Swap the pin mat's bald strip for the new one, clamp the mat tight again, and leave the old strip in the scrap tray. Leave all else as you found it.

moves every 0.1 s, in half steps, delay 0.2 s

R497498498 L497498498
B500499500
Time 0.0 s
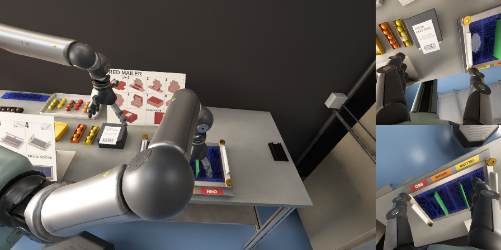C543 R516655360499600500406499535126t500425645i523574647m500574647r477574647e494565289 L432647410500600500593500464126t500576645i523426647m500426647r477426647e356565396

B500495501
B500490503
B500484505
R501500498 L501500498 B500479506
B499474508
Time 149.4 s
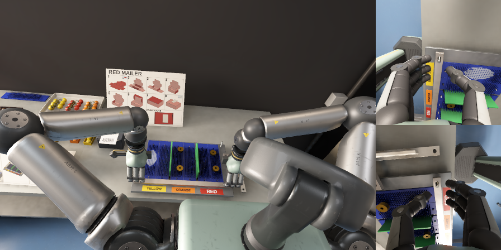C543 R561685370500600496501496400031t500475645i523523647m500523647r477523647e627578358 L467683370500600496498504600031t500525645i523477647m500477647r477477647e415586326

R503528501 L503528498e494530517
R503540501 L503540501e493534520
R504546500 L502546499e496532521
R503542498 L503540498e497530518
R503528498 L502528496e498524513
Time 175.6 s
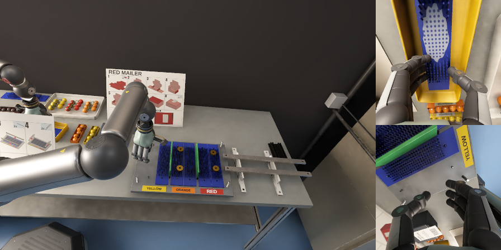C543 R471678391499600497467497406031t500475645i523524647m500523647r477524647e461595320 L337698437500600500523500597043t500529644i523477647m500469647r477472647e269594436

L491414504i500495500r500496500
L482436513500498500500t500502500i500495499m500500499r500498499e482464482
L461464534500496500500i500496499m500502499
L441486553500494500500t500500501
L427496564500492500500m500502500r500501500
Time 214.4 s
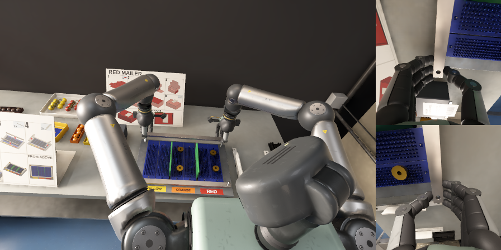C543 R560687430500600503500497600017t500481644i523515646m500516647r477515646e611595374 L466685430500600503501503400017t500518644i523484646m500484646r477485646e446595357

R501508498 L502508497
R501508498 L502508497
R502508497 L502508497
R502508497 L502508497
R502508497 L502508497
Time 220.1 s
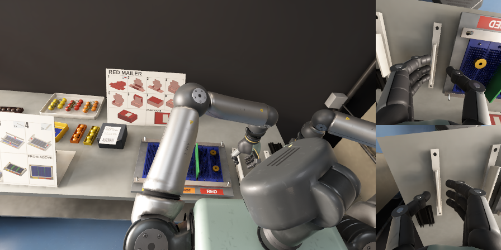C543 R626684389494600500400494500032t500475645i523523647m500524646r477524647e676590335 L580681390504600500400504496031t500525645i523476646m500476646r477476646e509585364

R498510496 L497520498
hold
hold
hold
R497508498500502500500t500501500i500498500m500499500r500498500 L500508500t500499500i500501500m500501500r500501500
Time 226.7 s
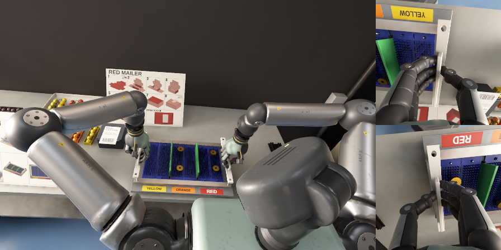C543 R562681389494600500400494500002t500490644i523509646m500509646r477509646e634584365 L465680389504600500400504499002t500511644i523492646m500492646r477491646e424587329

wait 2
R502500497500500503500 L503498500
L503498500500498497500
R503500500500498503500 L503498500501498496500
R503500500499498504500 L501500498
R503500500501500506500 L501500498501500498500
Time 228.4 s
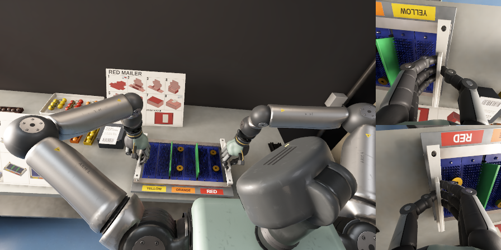C543 R562684389488599500401488499002t500490644i523509646m500509646r477509646e638588365 L466683390509600501400509498002t500511644i523492646m500492646r477491646e420593329

R501508498 L501508498
R501508498 L501506498t500471482r500520490
R502510497 L504508498
R504510498i500482491r500480490 L504508498
R503508500 L501508498
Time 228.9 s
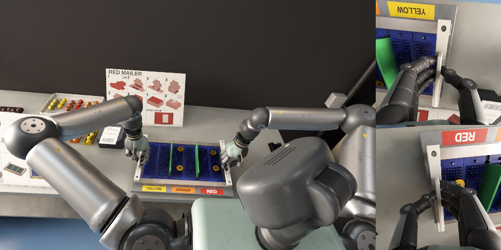C543 R562687389488599500401488499002t500490644i523509646m500509646r477509646e638589366 L466685390509600501400509498002t500511644i523492646m500492646r477491646e420594329

R501508498 L501506498
R501508498 L501506498
R501508498 L501508498
R502508497 L501508498
R501498498 L501498498
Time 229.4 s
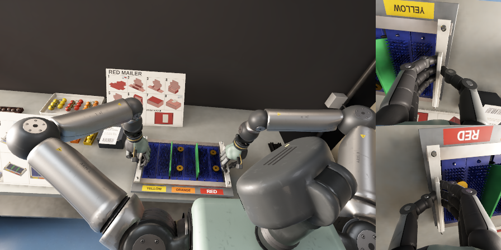C543 R562690389488599500401488499002t500490644i523509646m500509646r477509646e638591367 L466688390509600501400509498002t500511644i523492646m500492646r477491646e420595330

hold
L503498500
R502498497
hold
hold
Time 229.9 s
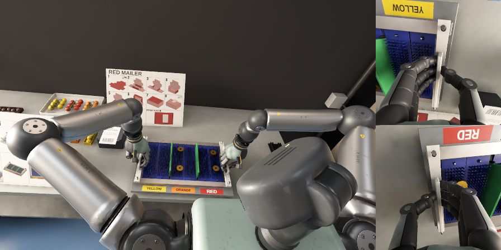C543 R562690390488599500401488499002t500490644i523509646m500509646r477509646e638591367 L466689390509600501400509498002t500511644i523492646m500492646r477491646e420595330

R502500497502498501500t500525486i500485493m500486493r500484492 Lt500476487i500514494m500514494r500517492
Rt500510496i500494498m500494498r500494498 L502498497500502500500t500490496i500505498m500506498r500507497
R501500498500496500500t500499500i500500501m500501500r500501500 L504498498500504500500t500501500i500499500m500499500r500499500
R501498498i500501500 L503496500
R503486500500500500500m500501500r500501500 L501480498r500499500
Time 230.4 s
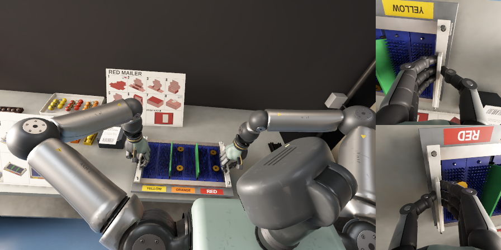C543 R562690389488599500401488498003t500489644i523509646m500509646r477509647e638591367 L466688390509600501400509499003t500512644i523491646m500491647r477491647e420595330

R503470500500502500500t500500499i500500499r500501500 L504462501t500500499i500500499m500499500r500499500
R498454503500494500500t500498499i500502499m500502499r500502499 L520454507502514501500t500502499i500498499m500498499r500497499
R494450508500480500500t500494500i500507500m500507500r500507500 L539458518500534503500t500506500i500492500m500492500r500492500
R486464522501460496500t500488500i500512500m500510500r500510500 L560476531499558504500t500512500i500488500m500490500r500489500
R478480539500440493500t500486500i500513500m500512500r500512500e437472507 L578494542499578504500t500516500i500484500m500488501r500488501e578462572
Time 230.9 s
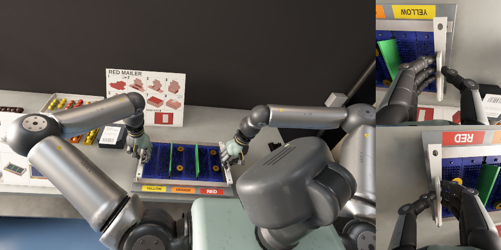C543 R562683390488599499401488493008t500486644i523512646m500512646r477512646e638588366 L468681391509600501401509508009t500515644i523488646m500489646r477488646e421593330

R473492545500428493500i500511500m500511500r500511500e424474507 L589500548502590504500t500517499i500484499m500489500r500490500e591464575
R470496545503422492500t500493500i500506500 L592500548503594502500t500509500i500492500r500493500e595472570
R470498543506422495500 L595498547505596504500t500501500i500499500e589492568
R471496541506424495500 L593500543506594502500i500503501e587502561
R474500538506430495500 L584500539504584501500
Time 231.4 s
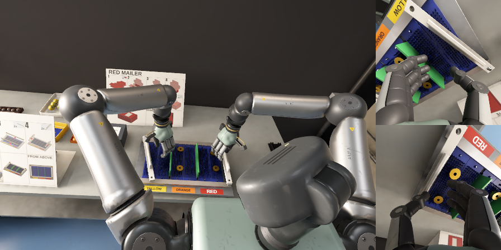C543 R555679401496600496423494436036t500472644i523526646m500526646r477526647e622581367 L491680404503600497436504576041t500532644i523469646m500474646r477474647e443583348

R478504531507444498500 L566500533504568501500t500498500i500502500
R488510519506464499500 L547500524503548500500
R496512509503480500500 L530498513503530500500
R499508502 L516496505503516500500
R500502497500498500500
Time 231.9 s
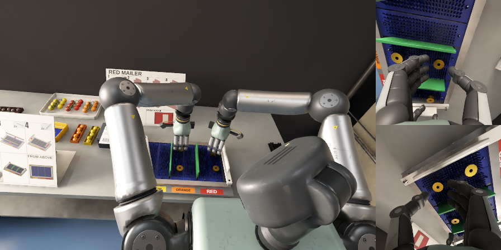C543 R549681410500600500464500407038t500471645i523527646m500527646r477527647e607579366 L509680413500600499495501600039t500529644i523473646m500473646r477473647e462582359

hold
hold
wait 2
L500500497
hold
hold
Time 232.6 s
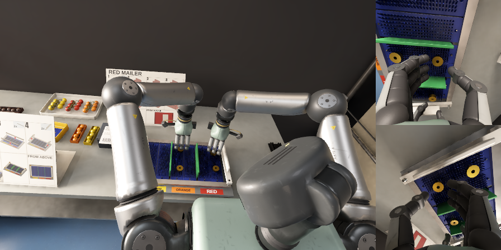C543 R549682410500600500466500406038t500471645i523527646m500527646r477527647e606580367 L510680414500600500499500600039t500529644i523473646m500473646r477473647e464581360

hold
R500512500 L502510497t500498500i500502500m500502500r500502499
R500524500t500506499i500497500m500497500r500496500 L504524495t500494499i500503499m500503499r500504499
R500536500t500501500i500499500m500499500r500499500 L505536496t500500501i500501500m500501500r500501500e495538519
R499540502t500504500i500498500m500498500r500497500 L504540498t500497500i500502500m500502500r500501500
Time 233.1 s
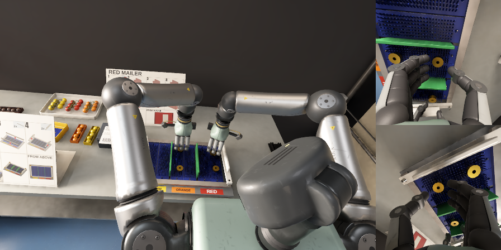C543 R549683410500600500466500406038t500471645i523527646m500527646r477527647e606581367 L510681413500600500499500600038t500529644i523473646m500473646r477473647e464582360

R498534499t500513496i500493498m500493498r500493498 L502534497t500489497i500506499m500506499r500506499
R500524497t500500501i500499500m500499500r500501500 L501524496t500498500i500501500m500501500r500501500
R501510496i500501500r500502500 L502510497t500502501i500499501m500499501r500499501
R502502497t500493502m500503501 L502502497t500506502i500497501m500497501r500497501
Rt500496501
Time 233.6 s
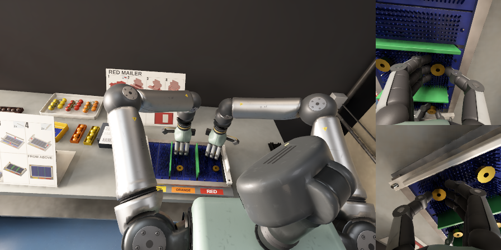C543 R548693411500600499466499406027t500478644i523522646m500523646r477523646e605586370 L510691413500600500499500600027t500522644i523477646m500477646r477478646e462589363

Rt500498500 Lt500504501r500498500
Rt500502500i500499500m500499500r500499500 Lt500499500i500502500m500502500r500501500
Rt500505500i500496500m500496500r500495500 Lt500496500i500505500m500505500r500505500
Rr500492500
Rt500505500i500496500m500496500r500496500 Lt500495500i500505500m500505500r500505500
Rt500505500i500496500m500499500r500496500 Lt500495500i500505500m500500499r500505500
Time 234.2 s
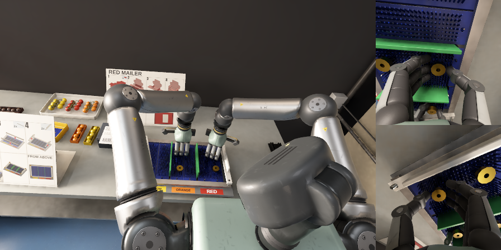C543 R548693411500600500466500406032t500475645i523523646m500524646r477524646e605586370 L511691413500600500499500600030t500525645i523477647m500477647r477477646e462589363

Rt500505500i500496500m500501500r500497500 Lt500495500
Rt500500499i500496500 Lt500493498i500503499m500505499r500503499
Rt500507497i500498499m500495499r500498499 Lt500479490i500509496m500514496r500509496
Rt500521491i500492497m500486496r500491497 Lt500467482i500516493m500521493r500515493
Rt500533482i500486494m500480493r500485493 Lt500469482m500522492r500514494
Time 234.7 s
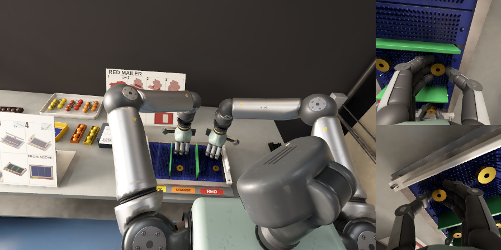C543 R548693411500600500466500406026t500479645i523517646m500523647r477517646e605586370 L511691414500600500499500600026t500522645i523483647m500478646r477484646e462589363

Rt500533480i500485493m500477491r500484493 L501496496t500473485i500510496m500526490r500510496
R500496497t500528484i500489496m500472490r500489496 L501484496t500479489i500503500m500528491r500504500
R500492497t500519491i500496500m500472492r500497500 L500464497t500484493i500498502m500528491r500500501
R500486497t500512495i500501502m500471492r500501502 L500440500t500488495i500495503m500528491r500498502
R501482496t500507498i500504503m500471492r500504503 L498430499500494500500t500492498i500494503m500527492r500496502
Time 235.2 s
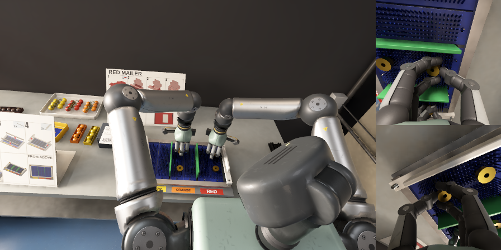C543 R548693411500600500466500406020t500493639i523502639m500531648r477501639e605586370 L511690413500600500499500600021t500509640i523498640m500471649r477499640e462589363

R502478497t500503500i500506503m500474493r500506503 L492444501500470500500t500495499i500494502m500524493r500495502
R502474497t500499501i500508503m500478494r500508503 L481468505500446500500t500498500i500495502m500522494r500494503
R501472498t500497502i500508503m500481495r500508503 L470484510500424500500t500499500i500495502m500519495r500494503e488508499
R500474500500502500500t500497501i500507502m500485496r500507502 L463496512500410500500t500501500i500496501m500517495r500494502e484514501
R503478502500504500500t500499500i500506502m500488497r500506502 L461498511500404503500t500501500i500497501m500514496r500495501e484516501
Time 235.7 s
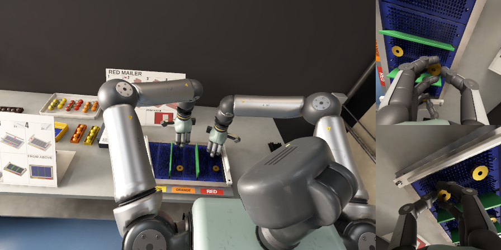C543 R548688410500600500466500406022t500489643i523507643m500529648r477506643e606584369 L508676414500600500478500597022t500513643i523492644m500473648r477494643e460584359

R506482505500506500500t500500499m500491497 L461498511500404503500i500497501m500512497r500496501e491506498
R510486507500510500500t500503499m500490497 L464498510502406501500t500496499i500499501m500514496e490506500
R513490510500514500500t500508497i500499499m500489497r500499499 L464498510502406501500t500490496i500502499m500515495r500502499e491504498
R513496513500518500500t500513495i500496499m500488497r500496499 L464500510502404501500t500486495i500504499m500515495r500504499e496504499
R516498515500520500500t500516494i500495498m500487496r500495498 L463498512502402501500e492512501
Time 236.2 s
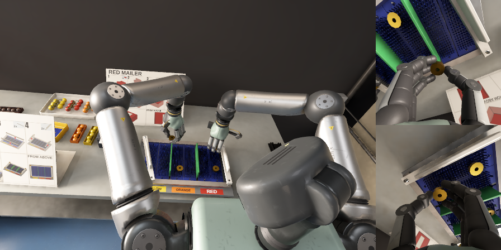C543 R549682412500600500462500408024t500481645i523515646m500523647r477514646e606581368 L498675418500600500410500544024t500520645i523487646m500479647r477488645e455586358

R517498518500524500500i500495498m500485495r500495498 L461496511502402501500i500503499m500516495r500503499e493508502
R519498522500526500500t500513495i500497499m500483495r500497499 L463498509499404502500e499504502
R521498521500526500500t500510496i500499500m500485496r500499500 L464498510500404500500t500490497i500500499m500515495r500500501e498510503
R521498521500528500500t500508497i500501501r500501501 L464498510502404501500t500492498i500499501m500514496r500499501e499506502
R519498522500528500500t500506498i500502501m500486496r500502501 L461498511500404503500t500494498i500498501m500513496r500498501e500506503
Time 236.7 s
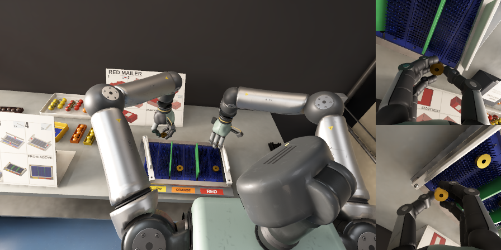C543 R553682417500600499444499417022t500485644i523509644m500525647r477508644e607583369 L487675422499600500411499455023t500518645i523491644m500478648r477492644e453587357

R517498521500524500500t500505498i500503501m500487496r500503501 L463496512500406503500t500495498i500497501r500498500e501510506
R517498518500522500500t500503499m500487497 L464498510502404501500t500496499m500511497r500497501e501508506
R516498515500520500500t500503499i500503501m500488497r500503501 L464498510502404501500t500497499i500497501m500510497r500497501e501510506
R515498514500518500500m500486496 L463496509502404501500t500495499m500512497e498518509
R511498511500516500500t500506498i500501500r500501500 L463498509499404502500t500494498i500499500m500512496r500499500e500524510
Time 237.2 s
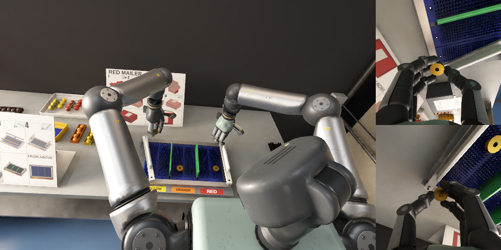C543 R558682424500600499425499434023t500484645i523512645m500524647r477511645e608586370 L476676425499600499481499402023t500519645i523489645m500478648r477489645e451588357

R510498507500512500500t500507498 L466502509500410500500e502524514
R510498507500510500500i500499500r500499500 L471510508502422501500m500510497e500524513
R508498503500508500500t500508497i500499500 L482518504502448501500m500511497
R506498502t500509497 L492522501500474500500t500492497i500501500r500501499
R504498501502502501500 L498514499500490500500m500512496
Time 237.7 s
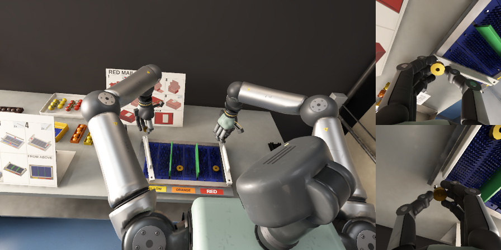C543 R560682427500600498417499444023t500482645i523513645m500523647r477512645e608588371 L467676429500600499556499417023t500520646i523488645m500479647r477488646e449593358

Rt500507498m500489497 Lt500492497r500501500
Lt500491497i500501500m500513496
Rt500506498i500501500r500501500 Lr500501500
Rm500490497
Rt500505498 Lt500492497m500511496
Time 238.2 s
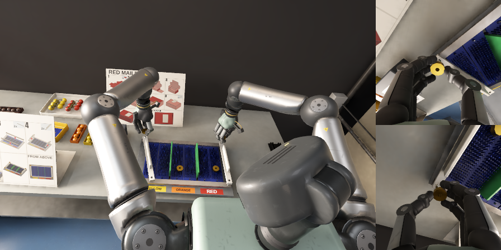C543 R561682428500600499415499447023t500482645i523512645m500523647r477511645e608588371 L465680429500600499571499430023t500519645i523488645m500479648r477489645e448596359

R502500497 L502500497t500493498r500499500
R505504496t500506498m500489497 L504504495i500499500m500511497
R507506498t500508498i500499500m500488497r500499500 L504506495m500512496
R506508499t500509497m500488496 L504506495m500513496
R504508498 L502506494
R504506498t500507498m500489497 L502506494t500491497i500501500r500501500
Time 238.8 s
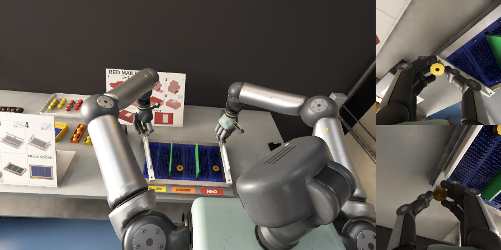C543 R561683428500600499416499446023t500482645i523513645m500523647r477512645e609589371 L465681429500600499571499430023t500519645i523488645m500479647r477488645e448597359

R506506499t500506498i500501500r500501500 L504506495
R506508499t500505498m500490497 L504508495
R506508499 L502508497
R506506499t500504499i500501501m500491498 L502506497t500492497m500511496
R504506498t500506498m500489497 L504504495t500493498m500511497
